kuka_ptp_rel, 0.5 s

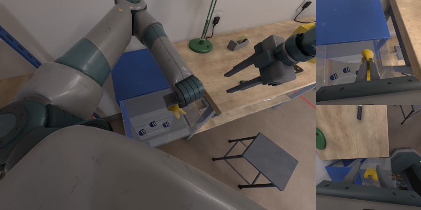R joints 114 43 -101 125 -79 63 -36, 517 -96 345, 16 34 -93, -86 -41 -30, 60. L joints 96 15 -108 140 68 -99 -9, 440 91 191, 41 20 -89, 69 -71 15, 10. Torso joints 630. Camera 116 29 674, 46 23 -86, 44 -90 0

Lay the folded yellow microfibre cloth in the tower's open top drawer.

L: PTP_REL {A1 -7.04, A2 5.13, A3 -10.40, A4 -1.75, A5 -26.71, A6 1.30, A7 2.59}
L: GRIP(5.4)
